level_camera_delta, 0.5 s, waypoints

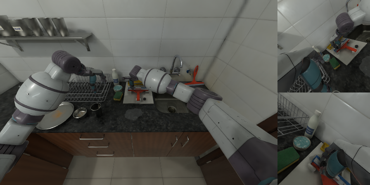R -63 569 708, -1 100 0, -19 0 98, 18, tips 20 40 153, 34 78 155, 9 77 154. L -273 400 508, 0 100 0, -26 0 -97, 86, tips 21 -5 153, 30 -111 155, 6 -112 154. Base. Head 0 42. Camera 644, 0 67 74, 100 0 0

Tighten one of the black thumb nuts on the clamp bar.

R499500500500560498487t500500500i500500500m500500500 L500500500500500500501t500500500i500500500m500500500 B500500500
